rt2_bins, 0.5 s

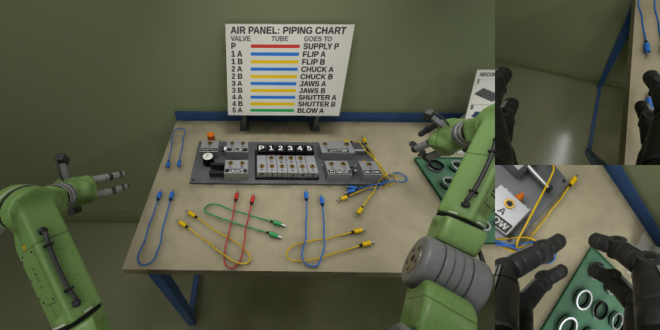R 650 -511 177, 66 -9 -75, 52 -66 54, 22, tips 18 -19 146, 18 19 146, -18 19 146, -18 -19 147. L 540 419 121, 75 15 -64, 20 -98 0, 126, tips 18 74 147, 18 -74 147, -18 -74 147, -18 74 147. Base. Head 0 46. Camera 114 -1 635, 70 0 -72, 0 -100 0

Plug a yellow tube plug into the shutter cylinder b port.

0 109 108 127 176 119 85 211 128 128 128 128 128 128 128 128 128 128 128 128 128 128 128 128 128 128 0 128 128 128 128 128 128 128 128 128 128 128 128 128 128 128 128 128
